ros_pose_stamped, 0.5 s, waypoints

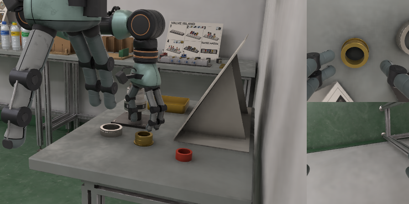R 545 -238 1063, 0 0 -100, 0 100 0, 126, tips 0 -75 146, 12 74 147, -12 74 147. L 445 190 910, 0 0 -100, -89 46 0, 59, tips 0 39 146, 12 -38 146, -12 -38 146. Base. Camera 761 -515 1170, -37 89 -27, 92 39 4
right_pose: {position: {x: 0.5450, y: -0.2380, z: 1.0632}, orientation: {x: 0.000, y: -1.000, z: 0.001, w: 0.001}}
right_gripper: {position: 0.1261}
right_thumb: {thumb_x: 0.0000, thumb_y: -0.0749, thumb_z: 0.1456}
right_index: {index_x: 0.0115, index_y: 0.0736, index_z: 0.1467}
right_middle: {middle_x: -0.0115, middle_y: 0.0736, middle_z: 0.1467}
left_pose: {position: {x: 0.4449, y: 0.1895, z: 0.9095}, orientation: {x: 0.521, y: -0.854, z: 0.001, w: 0.001}}
left_gripper: {position: 0.0594}
left_thumb: {thumb_x: 0.0000, thumb_y: 0.0386, thumb_z: 0.1457}
left_index: {index_x: 0.0115, index_y: -0.0378, index_z: 0.1464}
left_middle: {middle_x: -0.0115, middle_y: -0.0378, middle_z: 0.1465}
base: {forward: 0.0000, left: 0.0000, turn_left: 0.000}

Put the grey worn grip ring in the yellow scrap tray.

right_pose: {position: {x: 0.5449, y: -0.2379, z: 1.0633}, orientation: {x: 0.000, y: -1.000, z: 0.001, w: 0.001}}
left_pose: {position: {x: 0.4070, y: 0.2474, z: 0.9873}, orientation: {x: 0.689, y: -0.725, z: 0.000, w: 0.000}}
left_gripper: {position: 0.0575}
left_thumb: {thumb_x: 0.0000, thumb_y: 0.0377, thumb_z: 0.1457}
left_index: {index_x: 0.0115, index_y: -0.0368, index_z: 0.1464}
left_middle: {middle_x: -0.0115, middle_y: -0.0368, middle_z: 0.1464}
base: {forward: -0.0001, left: 0.0001, turn_left: 0.000}
